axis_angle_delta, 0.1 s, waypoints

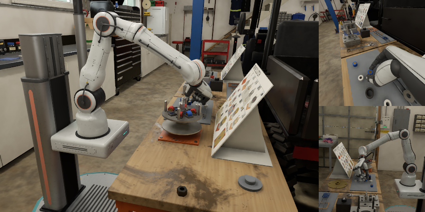R 511 233 32, -42 38 -83, 68 74 0, 7, tips 21 47 177, 22 87 178, 9 63 93, -15 59 83, -30 58 75. Base. Camera 647 -954 419, -23 91 -33, 97 25 1

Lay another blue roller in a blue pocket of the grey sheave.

position: 0.1 -0.1 1.1; rotation: 0.91 -0.39 0.10 0.5; gripper: 0.0; thumb: 0.1 0.5 -0.2; index: 0.1 -0.5 -0.2; middle: 0.0 0.0 0.0; ring: 0.0 0.0 0.0; little: 0.1 -0.1 0.1
base: 0.0 0.0 0.0
